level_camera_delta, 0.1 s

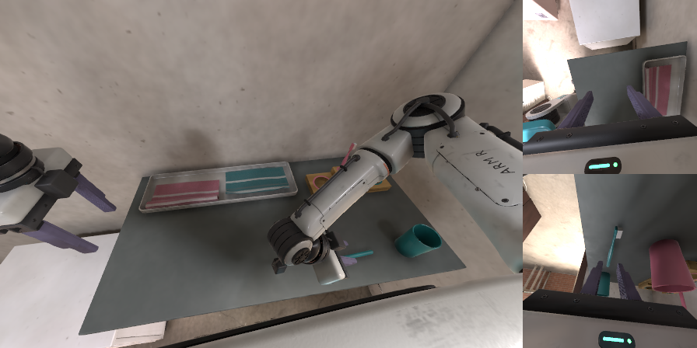R 226 487 149, 69 71 14, -20 0 98, 34. L -349 354 162, 0 100 0, -14 0 99, 81. Base. Head -11 49. Camera 547, 0 75 66, 100 0 0

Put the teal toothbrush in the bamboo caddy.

R500524499500501500500 L500500500 B500500500
